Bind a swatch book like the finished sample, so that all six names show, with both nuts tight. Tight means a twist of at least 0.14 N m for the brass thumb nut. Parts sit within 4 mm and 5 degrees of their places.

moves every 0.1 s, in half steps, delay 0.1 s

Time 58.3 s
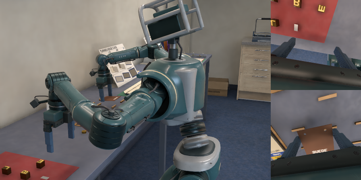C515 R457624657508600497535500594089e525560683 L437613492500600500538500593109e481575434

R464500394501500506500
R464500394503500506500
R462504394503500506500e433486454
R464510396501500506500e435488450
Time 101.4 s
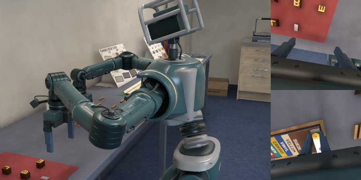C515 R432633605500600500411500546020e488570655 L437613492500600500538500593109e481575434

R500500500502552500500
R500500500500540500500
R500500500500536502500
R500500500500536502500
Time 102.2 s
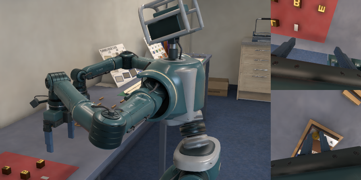C515 R432633605500600500467500594020e488569655 L437613492500600500538500593109e481575434

R500500500500536500500
R500500500500536500500
R500500500500536500500
R500500500500538500500
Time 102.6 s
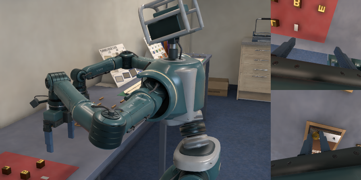C515 R432633605500600500493500600020e488569655 L437613492500600500538500593109e481575434

R500500500500536500500
R500500500502536500500
R500500500502536500500
R500500500500536500500
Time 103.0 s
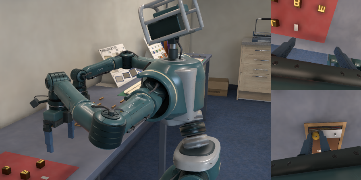C515 R432633605500600500521500598020e488568655 L437613492500600500538500593109e481575434

R500500500500542500500e500490498
R500500500502566500500
R500500500502594500500
R500500500502608500500
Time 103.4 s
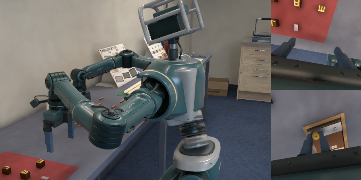C515 R432633605500600500554500584020e488567655 L437613492500600500538500593109e481575434

R500500500502612500500
R500500500502612500500
R500500500502610500500
R500498500502610500500
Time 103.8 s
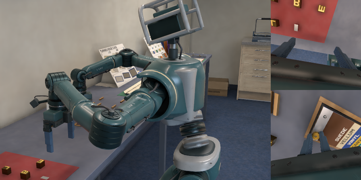C515 R432633605500600500598500518020e488565654 L437613492500600500538500593109e481575434

R500498500502602500500
R500498500500564500500
R500498500500524500500
hold
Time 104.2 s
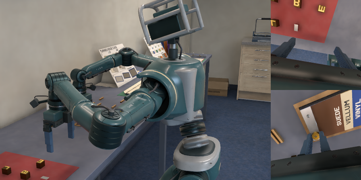C515 R432633605500600500587500451020e487564654 L437613492500600500538500593109e481575434

hold
hold
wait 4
R500498500500450500514
R500498500498400500507e500504502
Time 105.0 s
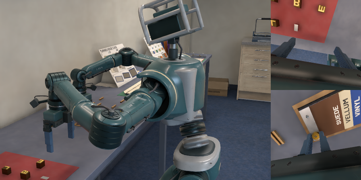C515 R432633605500600500588500453020e487564654 L437613492500600500538500593109e481575434

R502500500498382500500
R500502500500382500500
R500502500500380500500
R500500500500378500500
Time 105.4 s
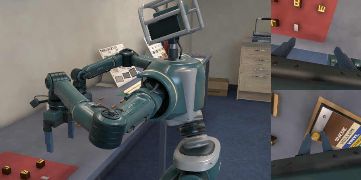C515 R432633605500600500593500537027e488565655 L437613492500600500538500593109e481575434

R500500500500378498500
R500502500500382498500
R500500500498382500500
R500500502498380500500
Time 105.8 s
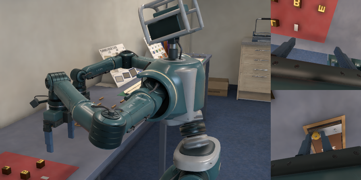C515 R432633605500600500529500596027e487568655 L437613492500600500538500593109e481575434

R500500500500382500500e500500500
R500500500500382500500
R500500500498380498500
R500502500498380498500
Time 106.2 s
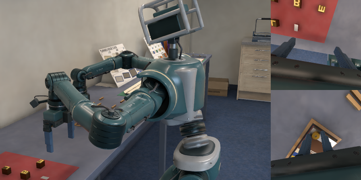C515 R432633605500600500444500583027e488569655 L437613492500600500538500593109e481575434

R500500500498380500500
R500500500500380500500
R500500500500382500500
R500500500498382500500
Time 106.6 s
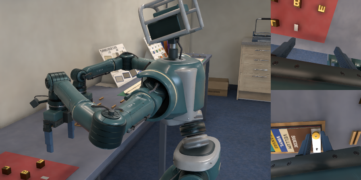C515 R432633605500600500400500508027e488570655 L437613492500600500538500593109e481575434

R500500500498380498500
R500500500500378498500
R500500500500380500500e502498502
R500500500498380500500
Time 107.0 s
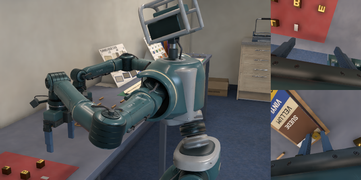C515 R432633605500600500431500428027e488572656 L437613492500600500538500593109e481575434

R500500500498380500500
R500500500500382500500
R500500500500382500500
R500500500500388498500
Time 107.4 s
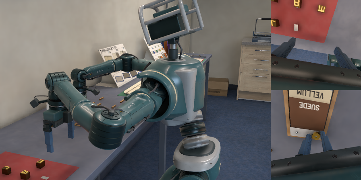C515 R432633605500600500513500401027e488572656 L437613492500600500538500593109e481576434

R500500502500430498500
R500500500500474500500
hold
hold
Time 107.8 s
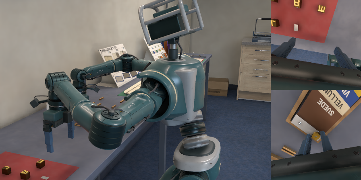C515 R432633605500600500553500415027e488573656 L437613492500600500538500593109e481576434

hold
hold
hold
R500502500
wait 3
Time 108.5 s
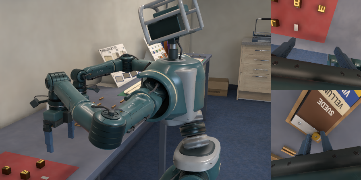C515 R432633605500600500552500415027e488573656 L437613492500600500538500593109e481576434

R500500500500546500483
R500500500500592500500
R500500500500610500500e500492500
R500500500502612500500
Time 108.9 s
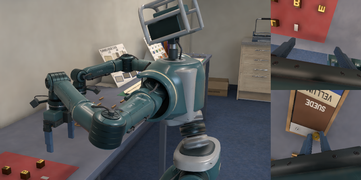C515 R432633605500600500512500401021e488573656 L437613492500600500538500593109e481576434

R500500500502610500500
R500500502502610502500
R500500502502610502500
R500500502502610500500
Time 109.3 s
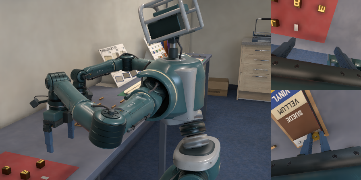C515 R432633605500600500435500424020e488572656 L437613492500600500538500593109e481575434

R500500500500610500500e497490496
R500500500502612500500
R500500500502612500500
R500498500500610500500
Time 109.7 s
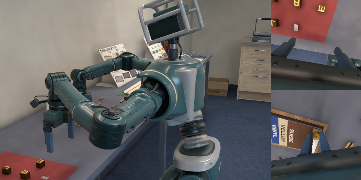C515 R432634605500600500400500497020e488570655 L437613492500600500538500593109e481575434

R500498500500610500500
R500498500502604500500
R500498500502580500500
R500498500500552502500
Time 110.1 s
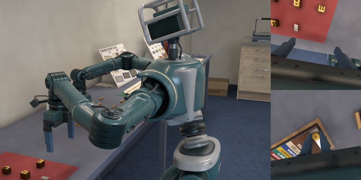C515 R432633605501600500427500568020e488570655 L437613492500600500538500593109e481575434

R500500500500540502500
R500500500502536500500
R500500500502536500500
R500498500500536500500
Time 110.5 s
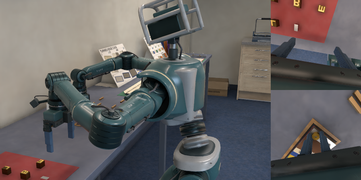C515 R432634605500600500451500587020e488570655 L437613492500600500538500593109e481575434

R500498500500536500500
R500498500500536500500
R500500500502536500500
R500500500502536500500
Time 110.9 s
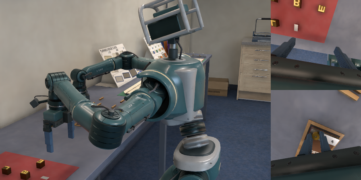C515 R432633605500600500476500597020e488569655 L437613492500600500538500593109e481575434

R500498500500536500500
R500498500500542502500
R500498500502568502500e500490498
R500500500502588500500
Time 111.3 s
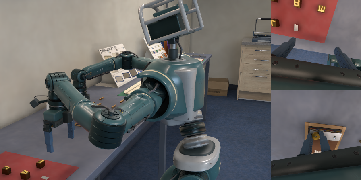C515 R432633605500600500508500600020e488569655 L437613492500600500538500593109e481575434

R500500498500578500500
R500498500500552500500
R502498500502540500500
R500498500502536500500
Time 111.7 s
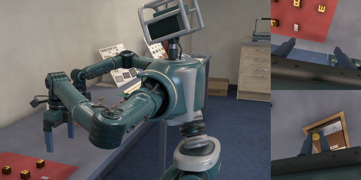C515 R432634605500600500556500583020e488568655 L437613492500600500538500593109e481575434

R500498500500536500500
R500498500500536500500
R500498500500536500500
R500500500502536500500
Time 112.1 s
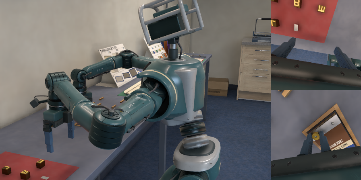C515 R432633605500600500576500565020e488567655 L437613492500600500538500593109e481575434

R500500500502538500500e497490494
R500498500500536500500
R500498500500536500500
R500498500500540500500
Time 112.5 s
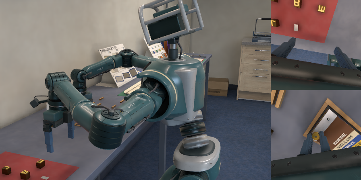C515 R432634605500600500591500542020e488566655 L437613492500600500538500593109e481575434

R500498500500568500500
R500498500502590500500
R500498500502578500500
R500500500500554500500
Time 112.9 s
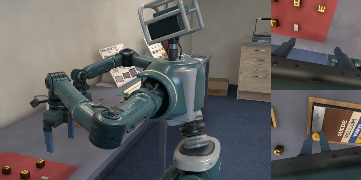C515 R432633605500600500600500491020e488565655 L437613492500600500538500593109e481575434

R500500500500540500500
R500498500500536500500
R500498500500536500500
R500498500500534500500
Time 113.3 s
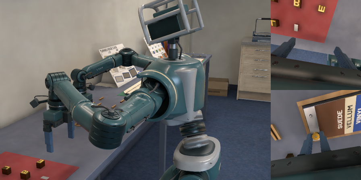C515 R432634605500600500592500462020e488565654 L437613492500600500538500593109e481575434

R500498500500522500500
hold
hold
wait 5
R500498500500454498515
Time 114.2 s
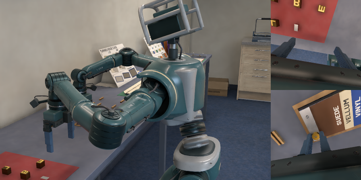C515 R432633605500600500587500450020e488564654 L437613492500600500538500593109e481575434

R500498500500408498507
R500498498500390500500
R500500500500390500500
R500500500500388500500
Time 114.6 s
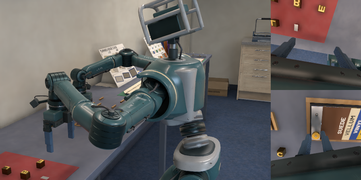C515 R432633605500600500600500501027e487566654 L437613492500600500538500593109e481575434

R500502500498388498500e500502500
R502502500498390498500
R500500500500390500500
R500500500500390500500
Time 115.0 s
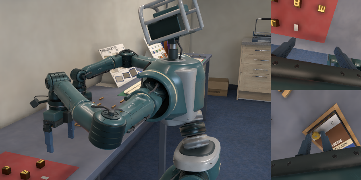C515 R432633605500600500567500574027e487567655 L437613492500600500538500593109e481576434

R500500500498388500500
R500500500498390500500
R500500500500388500500
R500500500500388500500
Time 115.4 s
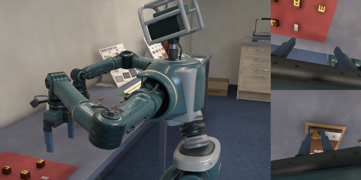C515 R432633605500600500491500600027e488569655 L437613492500600500538500593109e481576434

R500500500500398500500
R500500500500436500500
R500500500500478500500
hold
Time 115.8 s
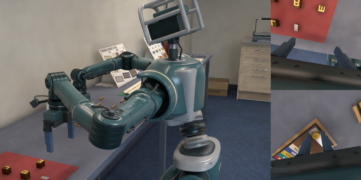C515 R432633605500600501430499571027e488570655 L437613492500600500538500593109e481576434

hold
hold
hold
R500500500500546500483
R500500500500592500500
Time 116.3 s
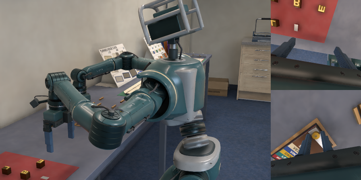C515 R432633605500600501431499573027e488570655 L437613492500600500538500593109e481576434

R500500500500608500500e500488498
R500500500500610500500
R500498500502610500500
R500498500502612500500
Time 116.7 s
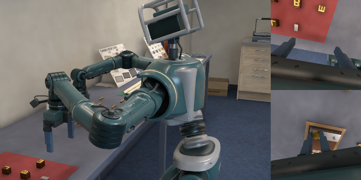C515 R432633605500600500504500600020e488568655 L437613492500600500538500593109e481575434

R500498500502612502500
R500498500502606502500
R500498500500580500500
R500500498500466500500
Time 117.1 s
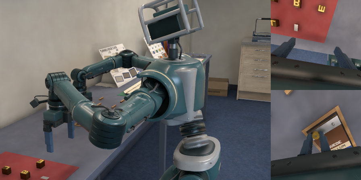C515 R432633605500600500574500568020e488567655 L437613492500600500538500593109e481575434

hold
R500500500500476500500
hold
hold
R500500500500530500500
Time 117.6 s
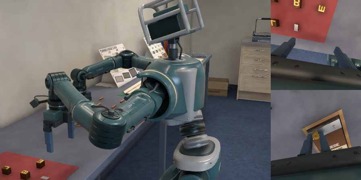C515 R432633605500600501557500582020e487568655 L437613492500600500538500593109e481575434

R500500500500556500500
R500500500500544500500
R500500500500518500500
hold
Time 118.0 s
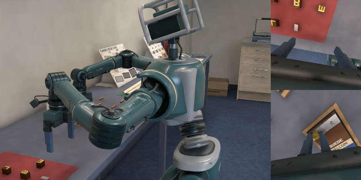C515 R432633605500600500576500565020e488567655 L437613492500600500538500593109e481575434

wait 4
R500502500
hold
hold
R500502500500536500500
R500502500500566500500
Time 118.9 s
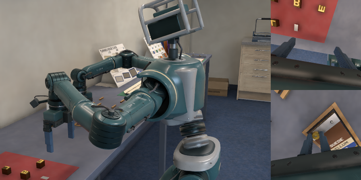C515 R432633605500600500579500561020e488567655 L437613492500600500538500593109e481575434

R500502500500550500500
hold
hold
hold
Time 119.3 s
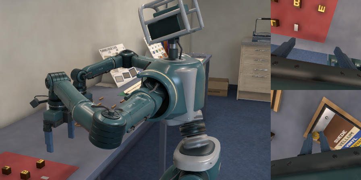C515 R432633605500600500593500536020e488567655 L437613492500600500538500593109e481575434

R500500500502534500500
R500500500502564500500
R500500500500550500500
R500500502500518500500
